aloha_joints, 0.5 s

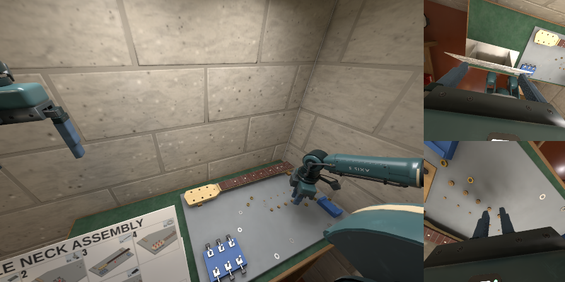R joints 59 92 -85 104 -95 64 -38, 327 -498 91, 1 1 -100, -77 63 0, 23. L joints 122 42 -91 98 117 -106 60, 414 184 448, 0 0 -100, 0 -100 0, 110. Torso joints 442. Base. Head -22 32. Camera 112 -33 608, 79 -32 -53, -37 -93 0
[2.137, 0.736, -1.595, 1.718, 2.051, -1.852, 1.046, 1.00, 1.021, 1.608, -1.481, 1.809, -1.660, 1.110, -0.662, 0.21, 0.442, 0.000, 0.000, 0.000, -0.383, 0.560]

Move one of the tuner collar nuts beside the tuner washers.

[2.137, 0.736, -1.595, 1.718, 2.050, -1.852, 1.046, 1.00, 0.978, 1.582, -1.471, 1.401, -1.476, 1.081, -0.387, 0.21, 0.442, 0.000, 0.000, 0.000, -0.383, 0.560]
